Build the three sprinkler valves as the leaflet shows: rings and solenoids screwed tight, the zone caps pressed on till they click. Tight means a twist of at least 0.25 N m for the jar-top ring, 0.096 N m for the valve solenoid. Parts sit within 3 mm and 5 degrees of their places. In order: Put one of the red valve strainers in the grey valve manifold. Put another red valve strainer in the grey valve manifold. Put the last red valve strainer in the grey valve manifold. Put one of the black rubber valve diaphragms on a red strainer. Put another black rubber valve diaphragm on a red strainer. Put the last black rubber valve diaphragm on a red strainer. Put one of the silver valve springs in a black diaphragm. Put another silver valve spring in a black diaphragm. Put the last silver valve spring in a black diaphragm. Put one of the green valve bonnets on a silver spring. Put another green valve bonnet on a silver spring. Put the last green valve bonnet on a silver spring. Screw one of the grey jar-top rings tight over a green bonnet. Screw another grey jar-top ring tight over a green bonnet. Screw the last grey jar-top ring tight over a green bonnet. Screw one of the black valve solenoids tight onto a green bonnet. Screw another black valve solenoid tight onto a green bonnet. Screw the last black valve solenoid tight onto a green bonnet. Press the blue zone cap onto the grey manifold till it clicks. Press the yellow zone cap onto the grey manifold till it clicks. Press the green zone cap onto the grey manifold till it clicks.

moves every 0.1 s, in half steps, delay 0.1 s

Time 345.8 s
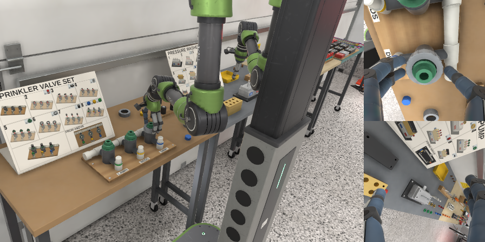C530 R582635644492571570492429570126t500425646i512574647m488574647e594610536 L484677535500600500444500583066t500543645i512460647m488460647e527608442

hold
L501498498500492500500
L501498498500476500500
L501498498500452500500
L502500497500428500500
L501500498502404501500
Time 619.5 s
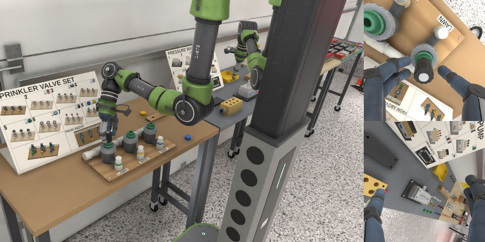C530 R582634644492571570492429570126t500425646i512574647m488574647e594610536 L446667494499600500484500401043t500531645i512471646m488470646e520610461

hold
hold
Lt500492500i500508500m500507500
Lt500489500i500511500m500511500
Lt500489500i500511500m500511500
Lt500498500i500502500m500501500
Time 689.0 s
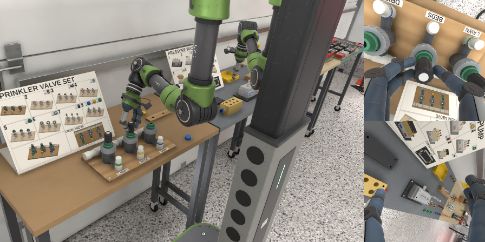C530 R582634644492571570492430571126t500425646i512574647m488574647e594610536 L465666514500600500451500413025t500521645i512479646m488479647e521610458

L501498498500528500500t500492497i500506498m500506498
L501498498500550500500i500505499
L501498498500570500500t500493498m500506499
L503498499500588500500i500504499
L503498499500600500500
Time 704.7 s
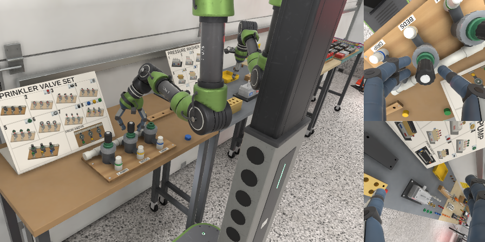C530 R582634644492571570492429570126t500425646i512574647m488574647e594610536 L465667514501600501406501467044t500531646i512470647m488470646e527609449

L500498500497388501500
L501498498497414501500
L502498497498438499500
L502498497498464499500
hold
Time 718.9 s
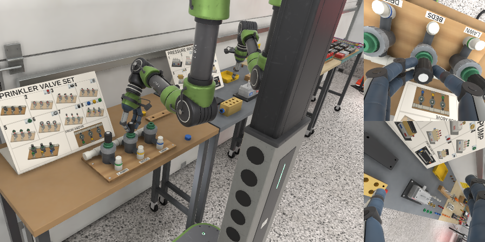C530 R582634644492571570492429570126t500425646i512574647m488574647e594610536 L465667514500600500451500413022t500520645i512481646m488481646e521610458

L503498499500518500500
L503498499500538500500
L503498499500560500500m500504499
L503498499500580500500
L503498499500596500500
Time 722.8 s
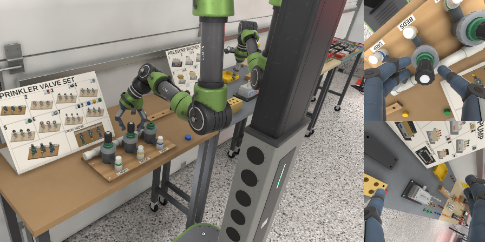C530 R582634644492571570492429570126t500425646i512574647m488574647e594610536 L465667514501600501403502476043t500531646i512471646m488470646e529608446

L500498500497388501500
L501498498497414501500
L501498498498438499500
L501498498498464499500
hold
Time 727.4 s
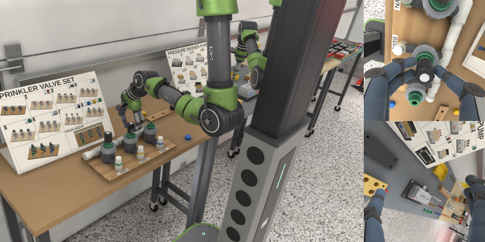C530 R582634644492571570492429570126t500425646i512574647m488574647e594610536 L465667514500600500418500558029t500524645i512478646m488478646e538606441

Lm500494500
Lt500502500i500497500
hold
L501500498500492500500
L501500498500476500500
L503500499500450500500
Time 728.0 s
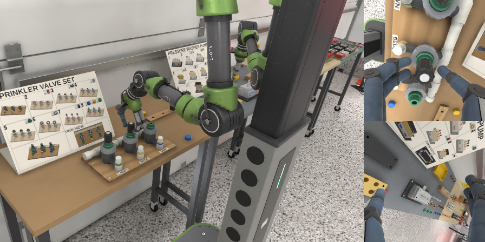C530 R582634644492571570492429570126t500425646i512574647m488574647e594610536 L465667514500600500418501557043t500531645i512471646m488470646e538606441

L503500499500420500500
L500500500500394500500
L497498501499376502500
L497498501499366502500
L497498501501360503500
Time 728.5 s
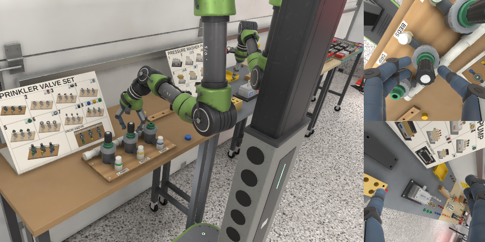C530 R582634644492571570492429570126t500425646i512574647m488574647e594610536 L465667514502600500400502496043t500531645i512471646m488470646e530608445

L500498500499366502500
L500498500499378502500
L500498500497402501500
L501498498498426499500
L501498498498450499500
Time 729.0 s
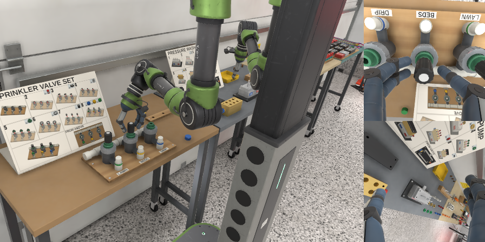C530 R582634644492571570492429571126t500425646i512574647m488574647e594610536 L465667515500600501433501425043t500531645i512471646m488470646e524609454

hold
hold
hold
hold
hold
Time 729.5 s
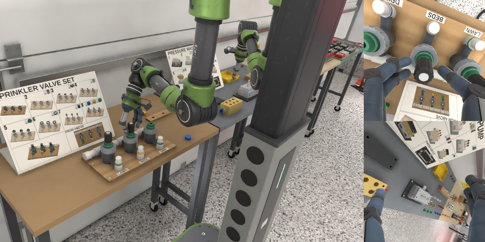C530 R582634644492571570492429570126t500425646i512574647m488574647e594610536 L465667514500600500451500413043t500531645i512471646m488470646e521610458

Lt500492500i500508500m500508500
L501500498t500488500i500511500m500511500
L502502497i500511500m500511500
Lt500497499i500502500m500502500
L502500497t500495498i500503499m500503499
Lt500493497i500504498m500504498
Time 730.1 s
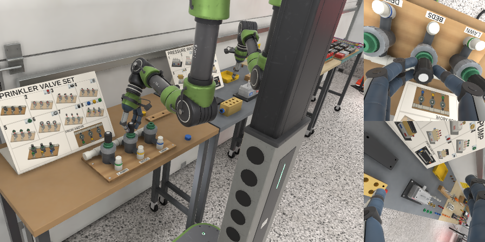C530 R582634644492571570492429570126t500425646i512574647m488574647e594610536 L465667514500600500451500413022t500520644i512481646m488481646e521610458

hold
Lt500493498i500505499m500505499
L503498499500506500500
L503498499500518500500
L503498499500538500500
L501500498500560500500
L501498498500580500500
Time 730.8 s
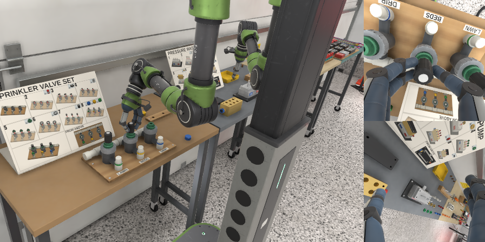C530 R582634644492571570492429570126t500425646i512574647m488574647e594610536 L465667514500600500444500417021t500520644i512482646m488481646e522610456

L503498499500596500500
L503498499502608501500
L503500499502614501500
L503498499502616501500
L504498498502616501500
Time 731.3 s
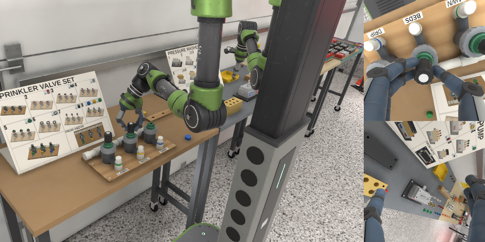C530 R582634644492571570492429570126t500425646i512574647m488574647e594610536 L465667514501600500405501469021t500520645i512482646m488482646e528608447

L504498498501610503500
L502498497501600503500i500503499
L502498497502582504500
L502498497503564502500
L501498498502542501500i500502499
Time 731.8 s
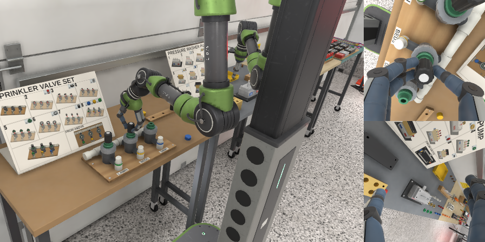C530 R582634644492571570492429570126t500425646i512574647m488574647e594610536 L465667515500600499411501545021t500521645i512483646m488482646e537606441

L501498498502524501500
hold
Li500503499
hold
hold
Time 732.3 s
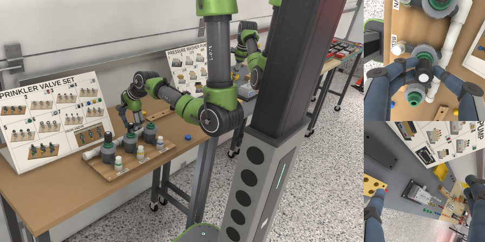C530 R582634644492571570492429570126t500425646i512574647m488574647e594610536 L465667515500600500418500558021t500520645i512482646m488482646e538606441

Lt500494498i500502499m500503499
Lt500498500i500501500m500501500
Lt500501500i500499500m500499500
Lt500502500i500498500m500498500
Lt500503500i500496500m500496500
Lt500504500i500495500m500495500
Lt500508500i500491500m500492500
Lm500493500
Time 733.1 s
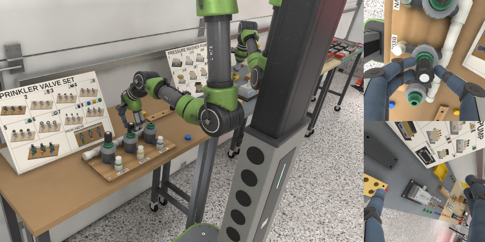C530 R582634644492571570492429570126t500425646i512574647m488574647e594610536 L465667514500600500418500558031t500525645i512478646m488477646e538605441

Li500494501
hold
L501500498500496500500
L501500498500484500500m500499500
L501500498500464500500
L503500499500434500500
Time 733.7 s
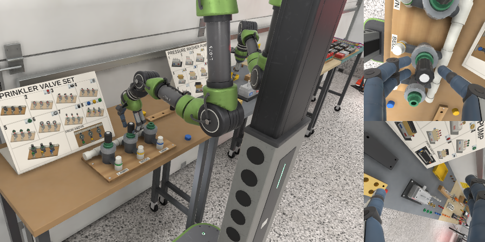C530 R582634644492571570492429570126t500425646i512574647m488574647e594610536 L465667514500600500417500555043t500531645i512471647m488471646e538606441

L503498499500408500500
L500498500500384500500
L499498502500370500500
L497498501499362502500
L497498501499360502500
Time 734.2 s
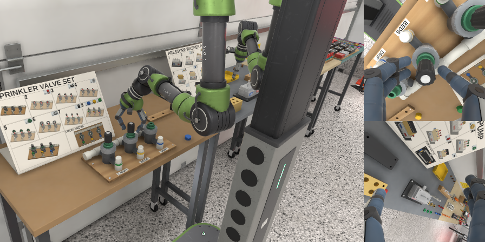C530 R582634644492571570492429570126t500425646i512574647m488574647e594610536 L465667514501600500400501495043t500531645i512470647m488470646e531607444

L498498499499372502500
L500498500497388501500
L501498498498414499500
L502498497498438499500
L502498497498464499500
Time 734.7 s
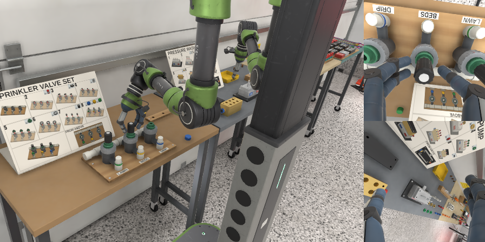C530 R582634644492571570492430571126t500425646i512574647m488574647e594610536 L465667515500600501438501422043t500531645i512470647m488470646e523610455

hold
hold
hold
hold
Lt500496500i500504500m500504500
Lt500489500i500512500m500511500
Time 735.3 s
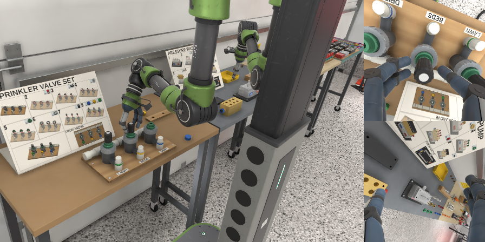C530 R582634644492571570492429570126t500425646i512574647m488574647e594610536 L465667514500600500451500413043t500531645i512470647m488470646e521610458

Lt500489500m500511500
Lt500498500i500502500m500501500
Lt500495499i500504499m500504499
L501500498t500492497i500506498m500506498
Lt500491497i500507498
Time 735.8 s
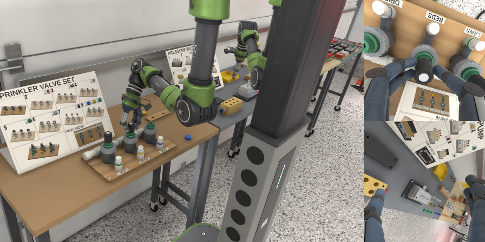C530 R582634644492571570492429570126t500425646i512574647m488574647e594610536 L465667514500600500451500413026t500522645i512479647m488479646e521610458

hold
Lt500493498
Lm500505499
hold
L501498498500512500500
L501498498500528500500
L501498498500550500500
L501498498502570501500
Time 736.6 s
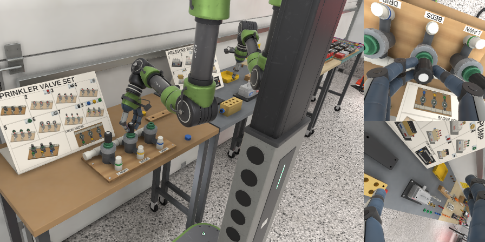C530 R582634644492571570492429570126t500425646i512574647m488574647e594610536 L465667514501600500443500418021t500520644i512482646m488481646e522610456

L501498498502588501500
L501500498502602501500
L501500498500610500500
L503498499500614500500
L503498499501616503500
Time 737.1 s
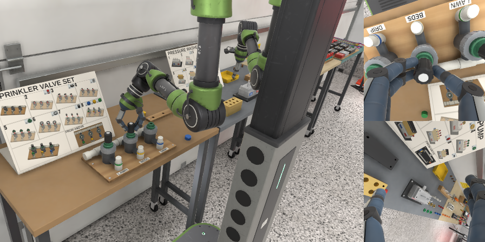C530 R582634644492571570492429570126t500425646i512574647m488574647e594610536 L465667514501600500408501462021t500520645i512482646m488481646e527609449

L504500498501614503500
L502498497503604502500
L502498497502592501500
L502498497503572502500
L502500497502552501500
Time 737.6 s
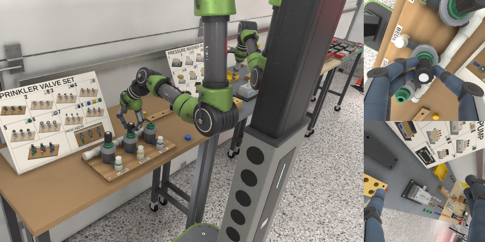C530 R582634644492571570492429570126t500425646i512574647m488574647e594610536 L465667515501600499407501536021t500520645i512482646m488482646e535606442

L502500497502532501500
hold
hold
hold
hold
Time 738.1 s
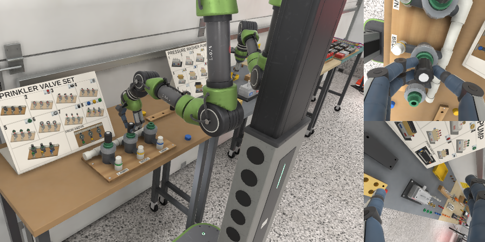C530 R582634644492571570492429570126t500425646i512574647m488574647e594610536 L465667515500600500418500558021t500520645i512482646m488482646e538606441

hold
Lt500496499i500502499m500502499
Lt500499500i500500501m500501500
Lt500502500i500498500m500498500
Lt500503500i500497500m500497500
Lt500504500i500496500m500496500
Lt500508500i500491500m500491500
Li500491500
hold
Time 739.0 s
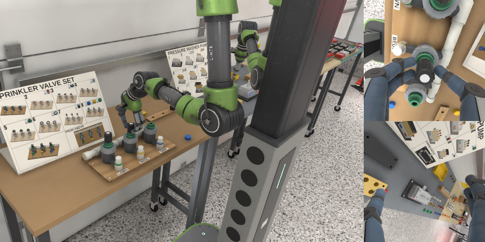C530 R582634644492571570492429570126t500425646i512574647m488574647e594610536 L465668514500600500418500558032t500526645i512477646m488477646e538605441

Lm500497500
hold
L501498498500490500500
L501498498500474500500
L501500498500450500500
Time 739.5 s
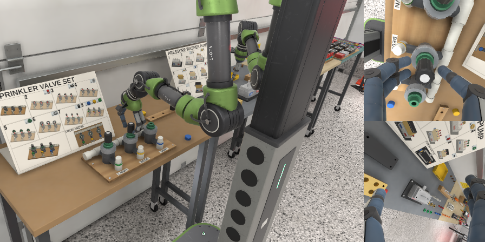C530 R582634644492571570492429570126t500425646i512574647m488574647e594610536 L465667514500600500417500555043t500531645i512471646m488471646e538606441

L501500498500422500500
L500500500500396500500
L500498500499376502500
L499498502499364502500
L497496501499360502500
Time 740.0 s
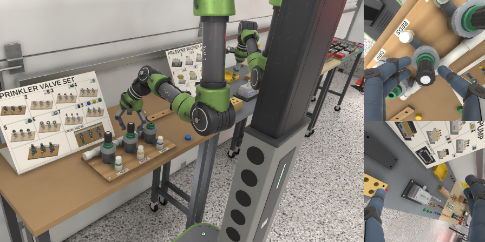C530 R582634644492571570492429570126t500425646i512574647m488574647e594610536 L465668514501600500400501496043t500531645i512471646m488471646e532607443

L497496501499366502500
L500496500499380502500
L501498498497402501500
L501498498498426499500
L501500498498450499500
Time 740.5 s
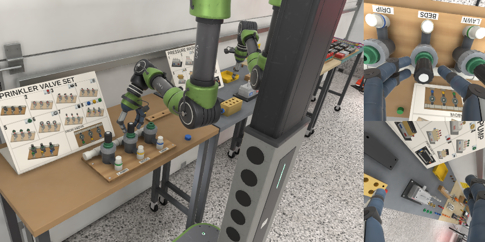C530 R582634644492571570492430571126t500425646i512574647m488574647e594610536 L465667514500600501437500422043t500531645i512471646m488471646e524609454

hold
hold
hold
hold
hold
Lt500492500i500508500m500507500
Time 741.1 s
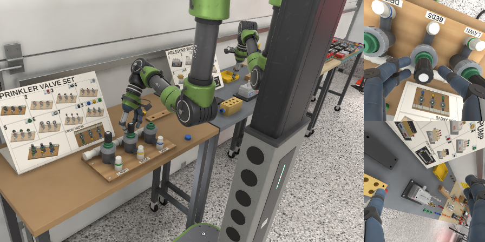C530 R582634644492571570492429570126t500425646i512574647m488574647e594610536 L465667514500600500451500413043t500531645i512471646m488471646e521610458

Lt500489500i500511500m500511500
Lt500489500i500511500m500511500
Lt500498500i500502500m500501500
Lt500496498i500503499m500502499
Lt500493497i500504498m500504498
Lm500505499
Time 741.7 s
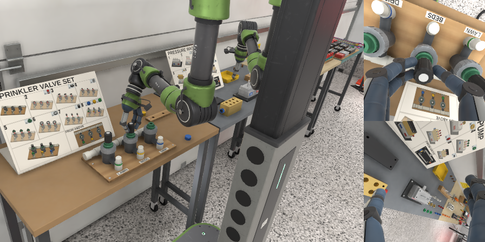C530 R582634644492571570492429570126t500425646i512574647m488574647e594610536 L465668514500600500451500413023t500520644i512481646m488480645e521610458

Lt500493498i500505499
L501498498500506500500i500504499
L501498498500518500500m500504499
L501498498500538500500i500505499
L503498499500560500500
L503498499502580501500
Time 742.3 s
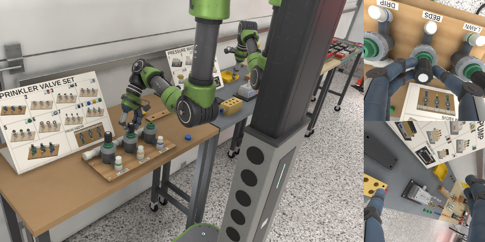C530 R582634644492571570492429570126t500425646i512574647m488574647e594610536 L465668514501600500436500423022t500520644i512482646m488481646e523610455

L503498499502596501500
L504498498502606501500
L504498498500614500500
L504498498500616500500
L504498498501616503500
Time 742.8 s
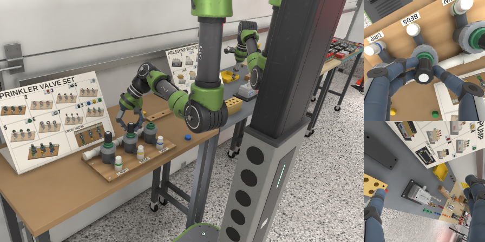C530 R582634644492571570492429570126t500425646i512574647m488574647e594610536 L465668515502600499401501485021t500520645i512482646m488482646e529608446

L502498497501608503500
L502498497503598502500
L502498497503582502500
L502498497503564502500
L502498497502542501500
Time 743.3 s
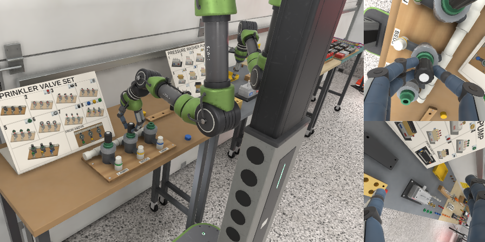C530 R582634644492571570492429570126t500425646i512574647m488574647e594610536 L465668515501600499411501545021t500521645i512483646m488482645e536606441

L502498497502524501500
hold
hold
hold
hold
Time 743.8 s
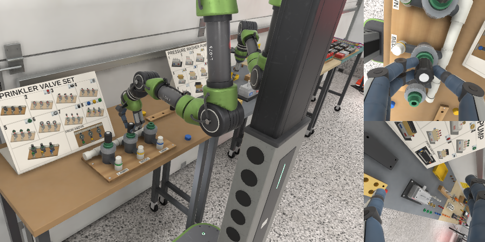C530 R582634644492571570492430571126t500425646i512574647m488574647e594610536 L465668515500600500418500558021t500521645i512483646m488482645e538605441

Lt500494498i500502499m500502499
L502498497t500498500i500501500m500501500
Lt500501500i500499500m500499500
Lt500502500i500498500m500498500
Lt500503500i500496500m500496500
Lt500504500i500495500m500495500
Lt500508500i500491500m500492500
Lt500506500i500492500m500493500
Lm500495501
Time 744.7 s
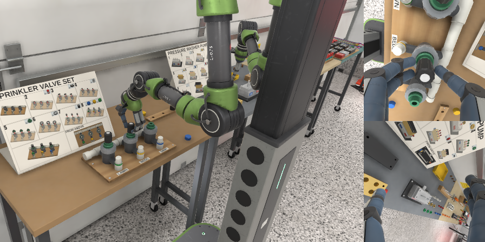C530 R582634644492571570492429570126t500425646i512574647m488574647e594610536 L465667514500600500418500558034t500527645i512477646m488476646e538605441

Lm500497501
L501500498500496500500
L501500498500484500500
L500500500500464500500
L500498500500434500500
